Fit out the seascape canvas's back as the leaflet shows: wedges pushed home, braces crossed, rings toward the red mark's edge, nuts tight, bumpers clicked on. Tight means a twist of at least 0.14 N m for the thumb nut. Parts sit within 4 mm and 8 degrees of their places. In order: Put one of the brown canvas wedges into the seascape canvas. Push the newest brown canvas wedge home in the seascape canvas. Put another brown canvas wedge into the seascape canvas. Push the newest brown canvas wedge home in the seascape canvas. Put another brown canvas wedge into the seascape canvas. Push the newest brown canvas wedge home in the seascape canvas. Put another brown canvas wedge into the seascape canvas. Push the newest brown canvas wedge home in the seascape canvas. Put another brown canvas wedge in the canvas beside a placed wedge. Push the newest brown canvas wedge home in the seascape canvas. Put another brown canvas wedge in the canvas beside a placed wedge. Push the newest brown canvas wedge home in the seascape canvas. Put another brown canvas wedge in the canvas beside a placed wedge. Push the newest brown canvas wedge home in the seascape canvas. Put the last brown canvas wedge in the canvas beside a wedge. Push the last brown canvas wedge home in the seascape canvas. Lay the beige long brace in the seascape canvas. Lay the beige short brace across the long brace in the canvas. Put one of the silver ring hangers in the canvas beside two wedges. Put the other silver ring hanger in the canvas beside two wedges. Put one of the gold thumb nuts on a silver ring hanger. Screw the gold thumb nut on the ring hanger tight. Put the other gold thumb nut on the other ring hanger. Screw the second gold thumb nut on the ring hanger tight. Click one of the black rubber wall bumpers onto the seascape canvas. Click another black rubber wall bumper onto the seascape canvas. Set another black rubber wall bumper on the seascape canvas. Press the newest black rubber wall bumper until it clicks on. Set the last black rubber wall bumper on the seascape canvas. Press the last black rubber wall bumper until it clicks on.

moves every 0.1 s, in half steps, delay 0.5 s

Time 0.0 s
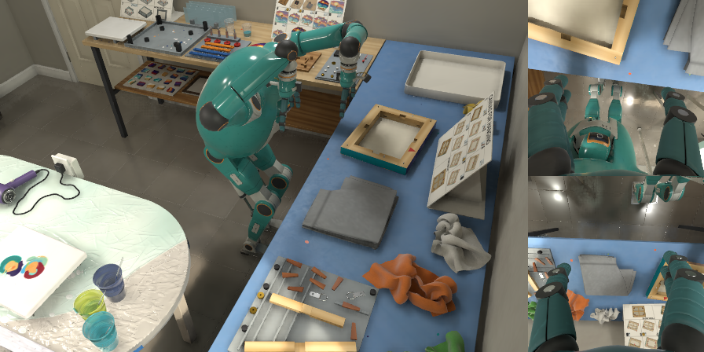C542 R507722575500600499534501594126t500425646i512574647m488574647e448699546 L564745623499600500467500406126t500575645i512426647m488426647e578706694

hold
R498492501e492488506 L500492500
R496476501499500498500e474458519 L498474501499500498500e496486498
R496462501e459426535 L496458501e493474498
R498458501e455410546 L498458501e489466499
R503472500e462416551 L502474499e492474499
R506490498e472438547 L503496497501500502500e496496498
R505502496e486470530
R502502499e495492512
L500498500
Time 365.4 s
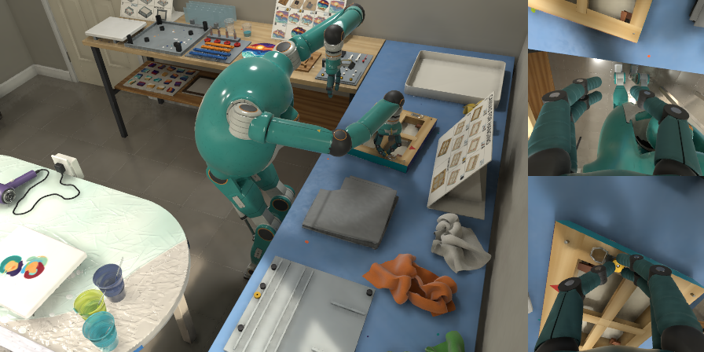C542 R602790603500600499402500518004t500491644i512508646m488514646e547738555 L552742643500600500466500406040t500529646i512472647m488472647e580696712

Rt500503500i500497499m500495499
hold
Rt500504499i500496498m500493498
R504512505500504500500t500505498i500495498m500492498
R502512506500520500500
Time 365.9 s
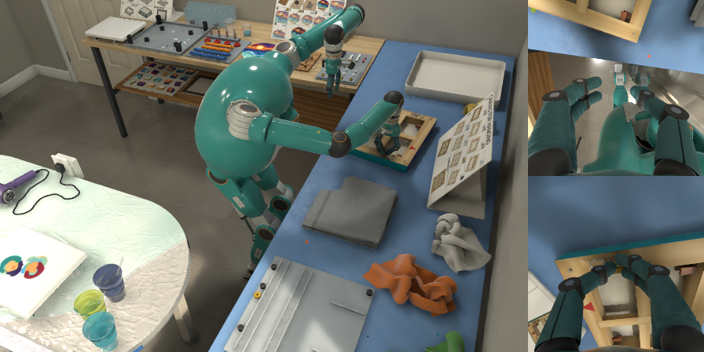C542 R602790603500600499424500565001t500492643i512506646m488515646e547740555 L552742644500600500466500406040t500529646i512472647m488472647e580696712

R504512505500538500500t500506498i500494497m500491498
R503512503502546499500
R503512503502546499500t500508497i500493497m500490497e498518504
R503512503500546500500t500508496i500492496m500489496
R503512503500544500500
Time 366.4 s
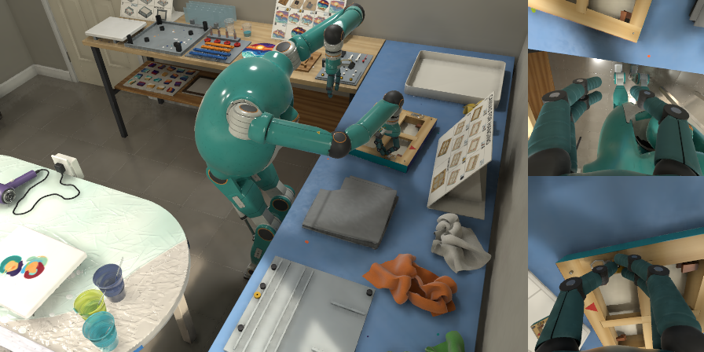C542 R602790603500600499427501569000t500493643i512505646m488515646e547740554 L552742644500600500466500406040t500529646i512472647m488472647e580696712

R505512503500528500500t500510495i500491495m500488495
hold
R504512502502504499500t500512495i500490495m500487496
hold
Rt500513493i500489494m500486494
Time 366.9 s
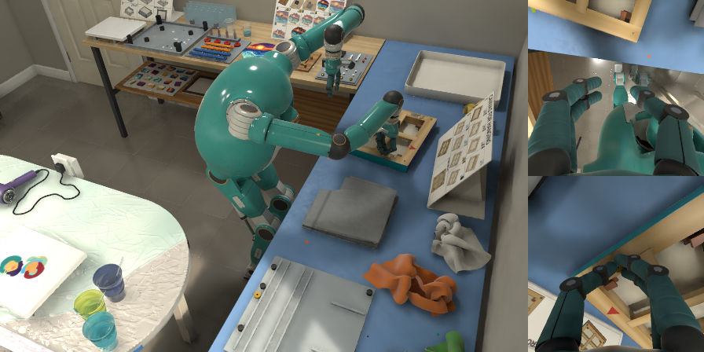C542 R601790603500600500461500592000t500493643i512505646m488514646e546742555 L552742644500600500466500406040t500529646i512472647m488472647e580696712

R504512502500506500500
R504512502500524500500t500515492i500488493m500484493
R504512502500542500500
R504512502500532500500t500516492i500487493m500483494
Rt500517491i500486492m500483493
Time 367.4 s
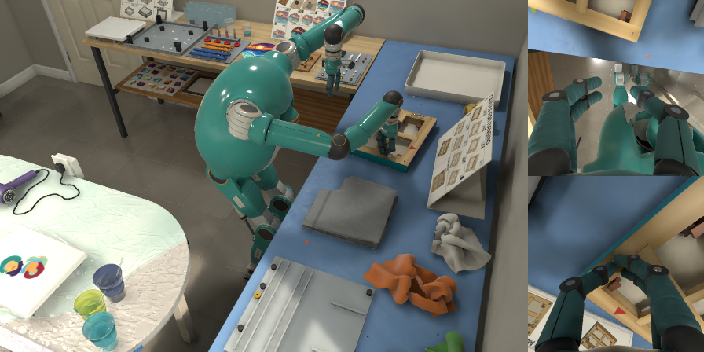C542 R601790603500600500468500595000t500493643i512505646m488514646e546743555 L552742644500600500466500406040t500529646i512472647m488472647e580696712

hold
Rt500518490i500485492m500481492
R503502500500500500500t500519489i500484491
hold
R503502500t500521488i500484491m500480491
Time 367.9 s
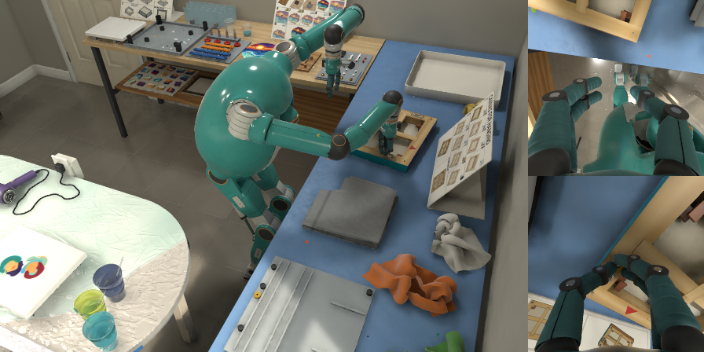C542 R601790604500600499488501599000t500493643i512505646m488514646e546743555 L552742644500600500466500406040t500529646i512472647m488472647e580696712

hold
R500500500500500500500t500522487i500485491m500478490
hold
hold
hold
Rt500522486i500486491
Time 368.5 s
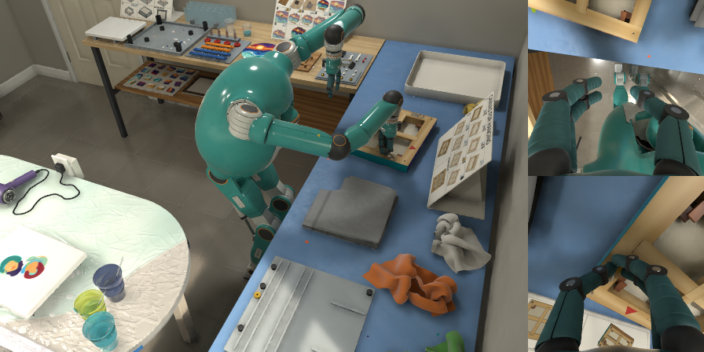C542 R601790604500600499487501599000t500493643i512502645m488514646e546743555 L552742644500600500466500406040t500529646i512472647m488472647e580696712

R501504502500502500500t500519489i500489494m500481492
R503508500500504500500t500506496i500501498m500490496
R504510499t500492501i500513502m500500499
Rt500488503i500517503m500503501
R504510502500502500500t500486504i500519504m500503501
Rt500485504i500519504m500504501
Rt500490502i500518504m500503501
Rt500499500i500504501m500501500
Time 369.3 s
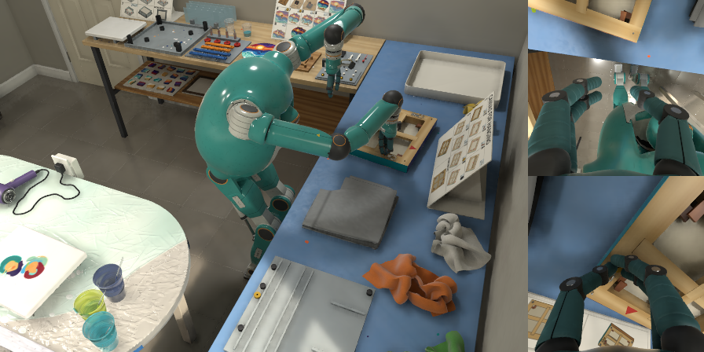C542 R601790604500600499488501599000t500493643i512501644m488514646e546743555 L552742644500600500466500406040t500529646i512472647m488472647e580696712

R499498498t500503500i500497500
R499494498m500499500
R500484500
R502470499i500498500
R495460488e502464480
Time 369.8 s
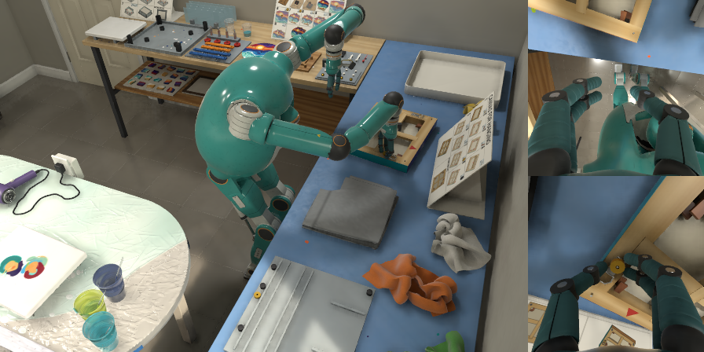C542 R602791604500600499489501599025t500478646i512521647m488518647e546744556 L553742644500600500466500406040t500529646i512472647m488472647e580696712

R489454475e497448460
R482456455503498500500e489452444
R473466434501496502500e477460427
R465478419500494500500e467474418
R460488410501494502500
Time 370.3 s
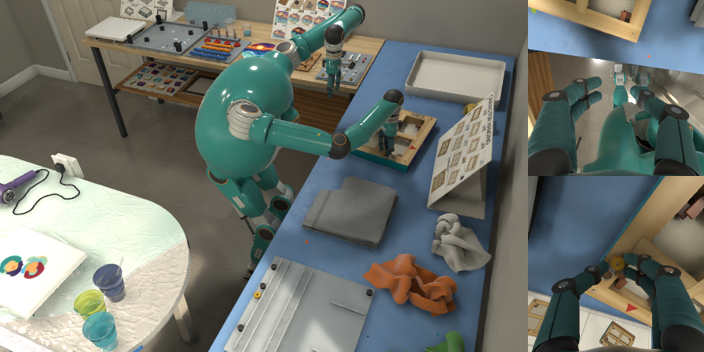C542 R602787604500600499489501599020t500481646i512518647m488518647e547742556 L553742644500600500466500406040t500529646i512472647m488472647e580696712

R459490406501494502500
R459492406500494503500
R459492406500494503500
R459492406500494500500
R459492406500494500500
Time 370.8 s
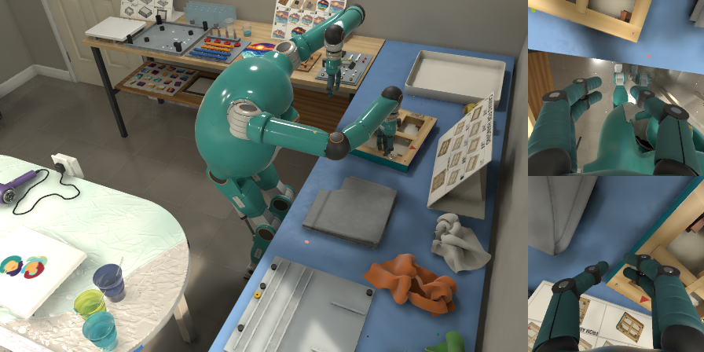C542 R596778589501600500486500599020t500481646i512518647m488518647e542731538 L553742644500600500466500406040t500529646i512472647m488472647e580696712

R460492408501494502500
R459492406501494502500
R459492406498492501500
R459490406498494501500
R459490406501494502500
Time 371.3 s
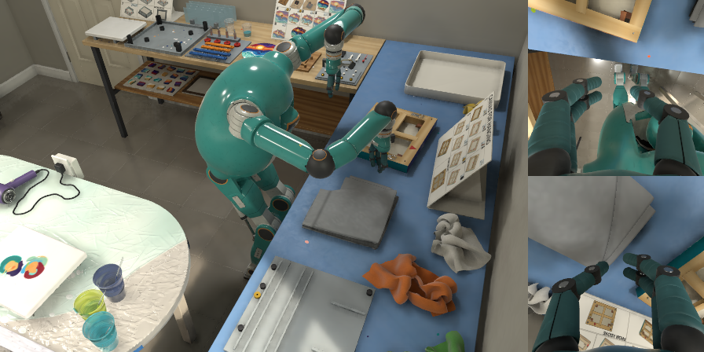C542 R585775563501600500481500598020t500481646i512518647m488518647e527730517 L553742644500600500466500406040t500529646i512472647m488472647e580696712

R459492406500494500500
R459492406500494500500
R463492413500494500500
R468494422500496500500
R476494441498496501500
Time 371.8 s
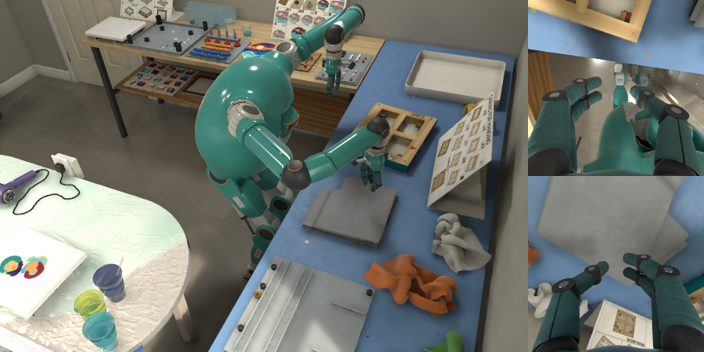C542 R573772536500600500474500597020t500481646i512518647m488518647e508727503 L553742644500600500466500406040t500529646i512472647m488472647e580696712

R485496460
R490498479
R496500493500500500500
hold
hold
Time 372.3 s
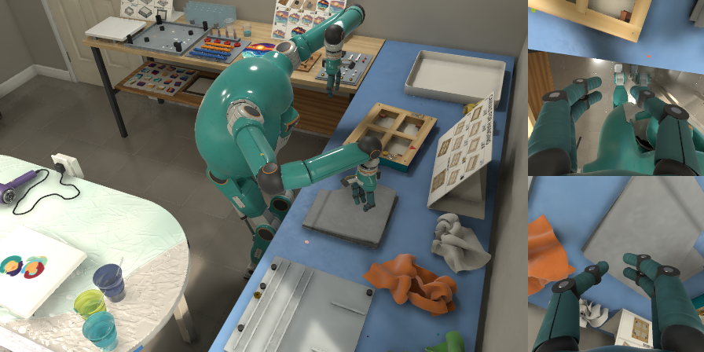C542 R563770512500600500469500595020t500481646i512518647m488518647e491723496 L552742644500600500466500406040t500529646i512472647m488472647e580696712

hold
hold
B500500499
B500497490
B499493475
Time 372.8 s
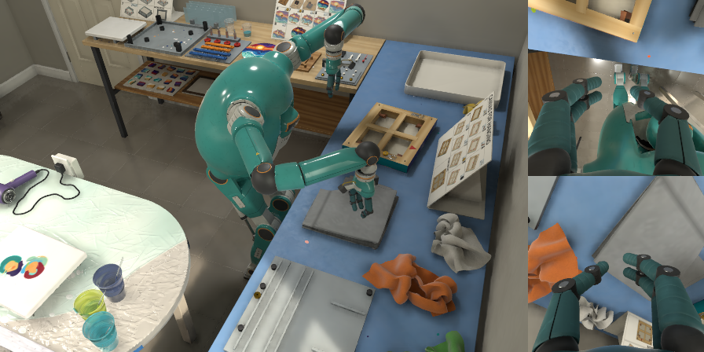C542 R561770506500600500468500595020t500481646i512518647m488518647e488722496 L553742644500600500466500406040t500529646i512472647m488472647e580696712

B498489460
B498486447
B497484438
B497483434
B497482434
B497483438
B497486446
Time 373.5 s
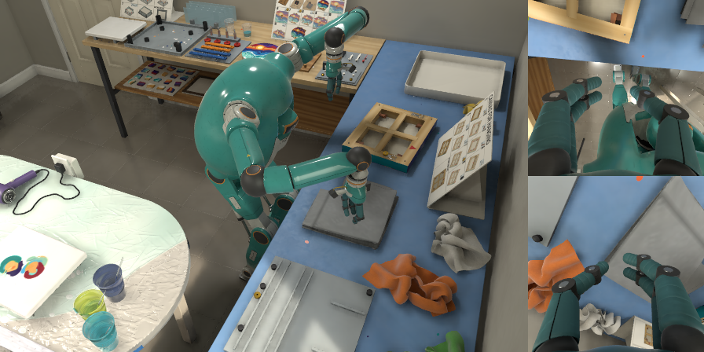C542 R551770498500600500474500597020t500481646i512518647m488518647e477722492 L552742636500600500460500409040t500529646i512472647m488472647e584696702

B498489457
B499493472
B500497488
hold
hold
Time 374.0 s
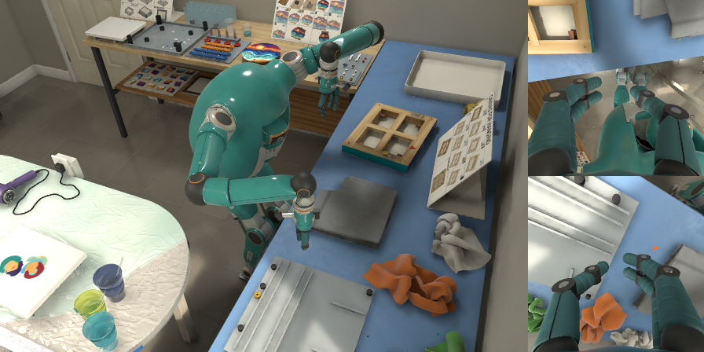C542 R509770475500600500499500600020t500481646i512518647m488518647e436722488 L544742608500600500438500421040t500529646i512472647m488472647e591696664

hold
hold
hold
hold
hold
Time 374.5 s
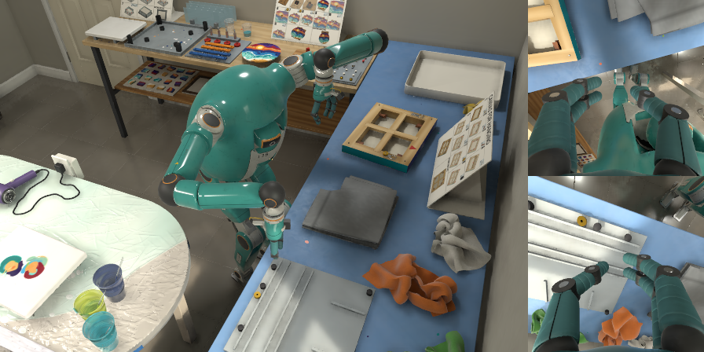C542 R492770469500600500508500600020t500481646i512518647m488518647e421722488 L539742598500600500431500427040t500529646i512472647m488472647e592696650

R494502492500496500500t500497500i500503500m500503500
R484506485500490500500
R472510474500484500500m500503500
R463514463500480500500
R458524457500480500500
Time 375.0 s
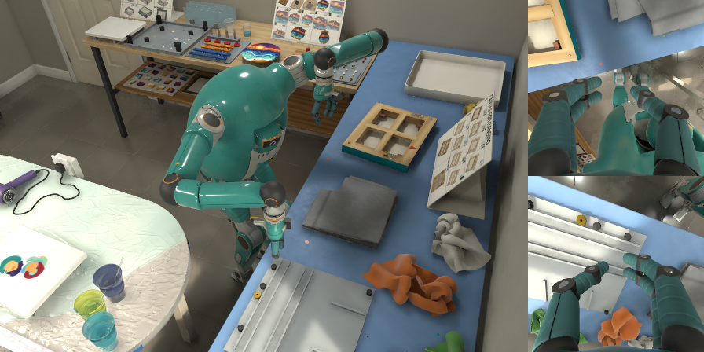C542 R492770469500600500508500600020t500481646i512518647m488518647e421722488 L539742599500600500431500427040t500529646i512472647m488472647e592696650

R457534455500480500500
R462542462500486500500
R470546468500494500500
R474544472
R479538478
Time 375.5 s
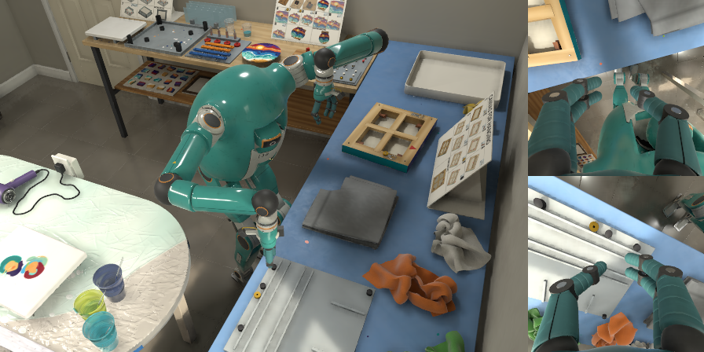C542 R486773462500600500495500600025t500478646i512521647m488521647e417721489 L539742599500600500431500427040t500529646i512472647m488472647e592696650

R485528486
R491518492
R496508495
hold
hold
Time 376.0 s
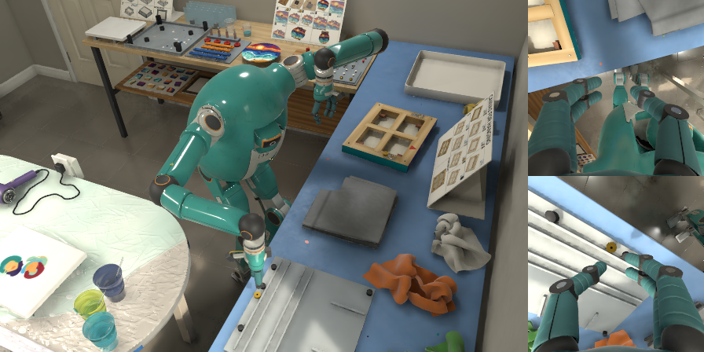C542 R477784453500600500486500599026t500478646i512521647m488521647e413724490 L539742599500600500431500427040t500529646i512472647m488472647e592696650

R498514501
R496530501499500498500
R494542502
R494544502
R497536500500498500500
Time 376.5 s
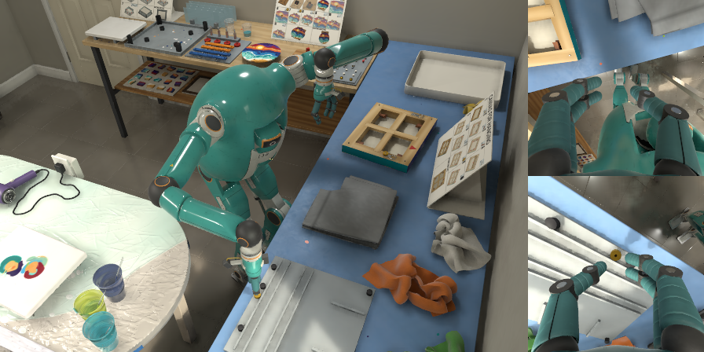C542 R475788451500600500486500599026t500478646i512521647m488521647e412725490 L539742599500600500431500427040t500529646i512472647m488472647e592696650

R500524500
R500514500
R501510502t500499500
hold
hold
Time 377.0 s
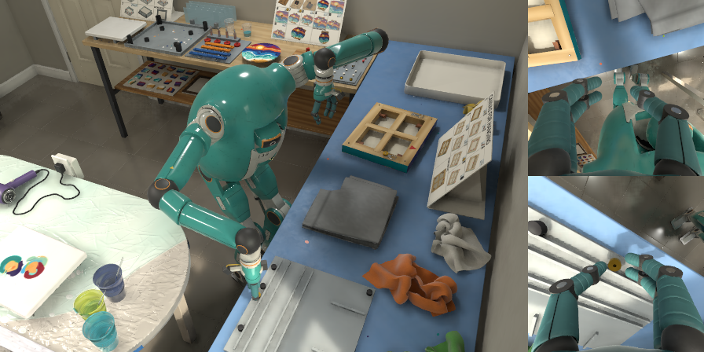C542 R474797451500600500486500599026t500478646i512521647m488521647e411728491 L539742599500600500431500427040t500529646i512472647m488472647e592696650

R502502499t500498500
Rt500504500i500495500m500496500
Ri500494500m500490500
Rt500505500i500494500m500493500
Rt500505500i500494500m500495500
R500502500t500502499i500498499m500499499
Rt500506497i500496498m500496498
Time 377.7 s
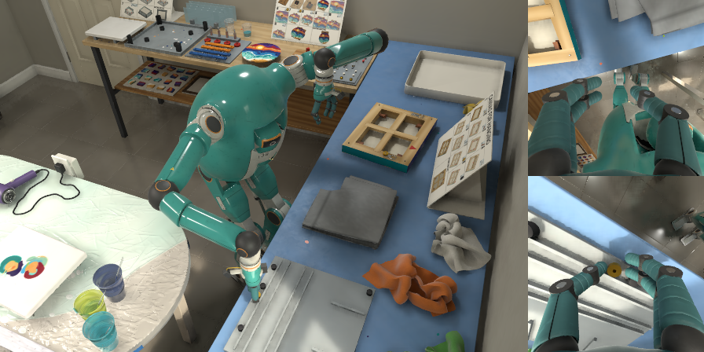C542 R474799451501600500486500599025t500479645i512521647m488521646e411729491 L539742599500600500431500427040t500529646i512472647m488472647e592696650

Rt500509496i500494497m500492497
Rt500509496m500491497
R500500500i500496498
Rm500490497
R500496500t500507498
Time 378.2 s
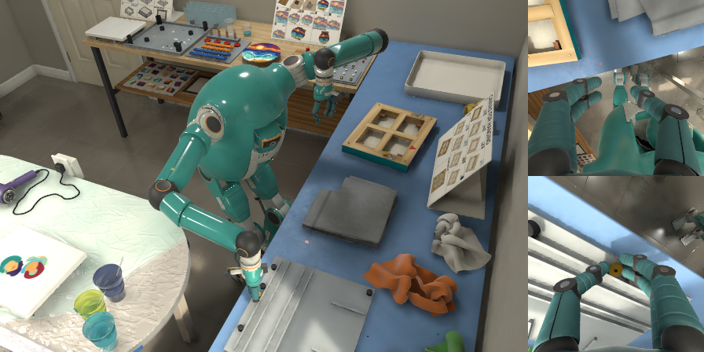C542 R474799451501600500485501599015t500483646i512513647m488516647e411729491 L539742599500600500431500427040t500529646i512472647m488472647e592696650

R500492500
R504484499500502500500
R507478496500504500500
R515478493500516500500
R522482492500528500500i500499500m500488496
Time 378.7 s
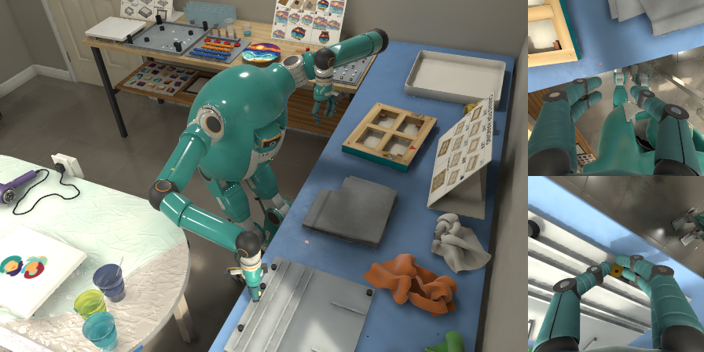C542 R474799451501600500485500599009t500485644i512507644m488516646e411729491 L539742599500600500431500427040t500529646i512472647m488472647e592696650

R529488488500542500500
R534494484500552500500
R535496483500552500500
R534498484500546500500
R534502484500532500500
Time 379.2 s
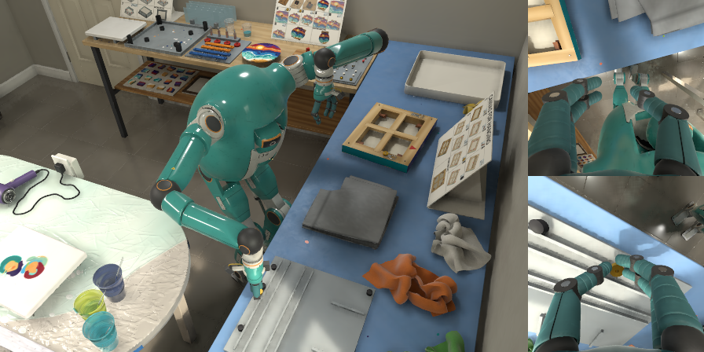C542 R477794450501600500494500600009t500486644i512507643m488516647e413728490 L539742599500600500431500427040t500529646i512472647m488472647e592696650

R532508486500518500500
R526514488
R516520494
R507520496
R502518499
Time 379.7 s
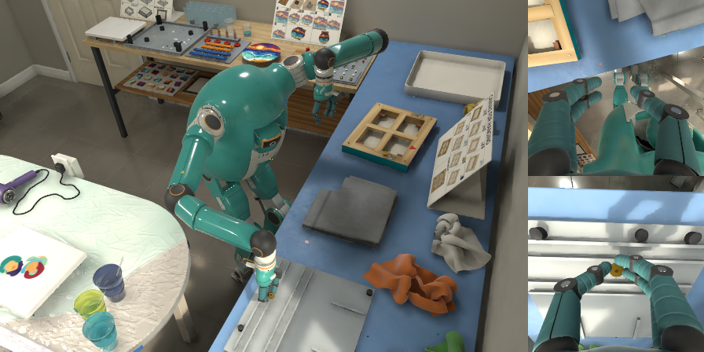C542 R486793446501600500538500593009t500485644i512506643m488516647e422731488 L539742599500600500431500427040t500529646i512472647m488472647e592696650

R500512500
R500508500
hold
hold
hold
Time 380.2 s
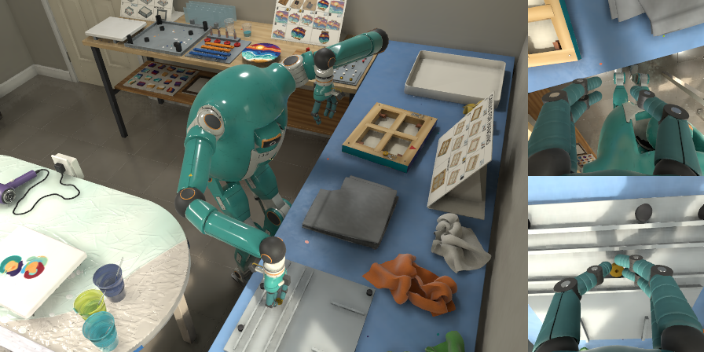C542 R491798444501600500542500591009t500485644i512506643m488516647e430735487 L539742599500600500431500427040t500529646i512472647m488472647e592696650

Rt500504499m500494498
Rt500499500m500499500
Rt500499500i500502500m500502500
Rt500497500i500503500m500503500
Rt500497500i500505501m500504500
Rt500495500i500509502m500505500
